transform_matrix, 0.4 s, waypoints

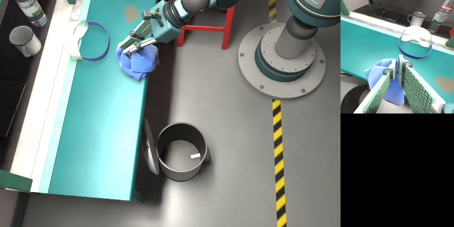R 916 -239 815, 66 -39 -64, -44 -89 8, 7. Camera 1170 317 1720, -21 -28 -94, -76 64 -2
matrix: 0.606 -0.442 0.662 0.916 -0.228 -0.893 -0.388 -0.239 0.762 0.085 -0.642 0.815; gripper: 0.007

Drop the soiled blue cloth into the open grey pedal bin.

matrix: 0.607 -0.447 0.657 0.919 -0.231 -0.890 -0.392 -0.244 0.760 0.086 -0.644 0.813; gripper: 0.005
